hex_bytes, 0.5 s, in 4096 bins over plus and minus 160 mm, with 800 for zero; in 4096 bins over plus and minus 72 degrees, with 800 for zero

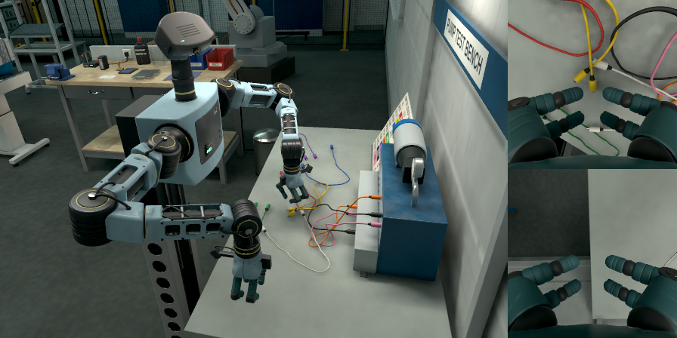R -52 732 674, 0 100 0, 27 0 96, 29, tips 19 -22 109, 19 23 109, -19 23 109, -19 -23 109. L 91 849 1216, 0 100 1, 53 0 -85, 21, tips 19 19 108, 19 -18 107, -19 -18 107, -19 18 107. Base. Camera 917, -3 50 87, 100 6 0

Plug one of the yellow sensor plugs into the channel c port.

8017FB802800800800BCC80080080080080080080080080080080080070480FAF17FD7FF7AECEA8008088198007D282C8007D282C80082E82D800800800
